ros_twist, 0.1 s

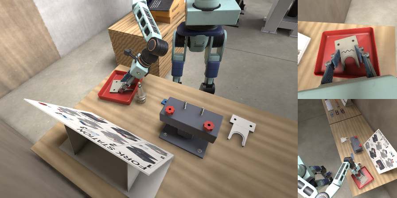R 451 -415 28, 3 -66 -75, -100 -5 0, 58. Camera 1001 -170 579, -63 -13 -76, -13 99 -7

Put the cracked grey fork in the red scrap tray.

twist: {linear: {x: 0.000, y: 0.000, z: 0.000}, angular: {x: 0.00, y: 0.00, z: 0.00}}
gripper: {position: 0.072}
